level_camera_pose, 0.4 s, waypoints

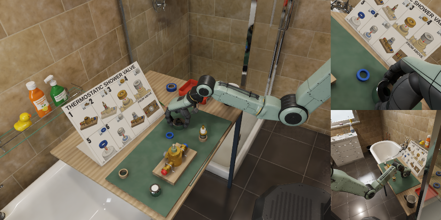R -9 834 873, 0 100 1, -91 0 42, 49, tips 20 20 149, 31 88 150, 8 88 150, -13 51 67. Camera 1691, -6 65 76, 100 9 0
R498708468500600501409500542049t500500500i500500500m500500500r500500500

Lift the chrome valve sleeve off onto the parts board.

R498710468500600501409500542034t502526495i499487498m500488497r500499501
